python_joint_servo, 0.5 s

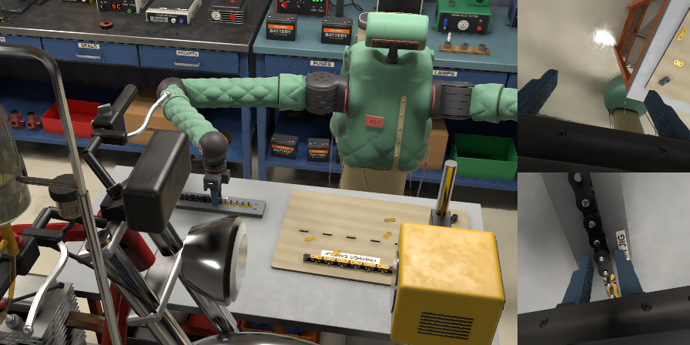R joints 90 86 -79 118 -85 100 -54, 584 -546 32, 0 0 -100, -100 7 0, 28. L joints 116 65 -83 106 110 -115 45, 647 425 279, 0 0 -100, 0 -100 0, 110. Torso joints 478. Base. Camera 2142 -201 1342, -79 -11 -60, -12 99 -1
right.servo_j([1.570, 1.502, -1.372, 2.064, -1.479, 1.741, -0.934])
right.gripper.move(0.028)
left.servo_j([2.017, 1.140, -1.447, 1.842, 1.916, -2.016, 0.793])
left.gripper.move(0.110)
torso.move(0.478)
base.move(0.000, 0.000, 0.000)

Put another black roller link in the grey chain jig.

right.servo_j([1.610, 1.413, -1.341, 2.077, -1.436, 1.794, -0.725])
left.servo_j([2.013, 1.143, -1.449, 1.846, 1.913, -2.011, 0.792])
torso.move(0.482)
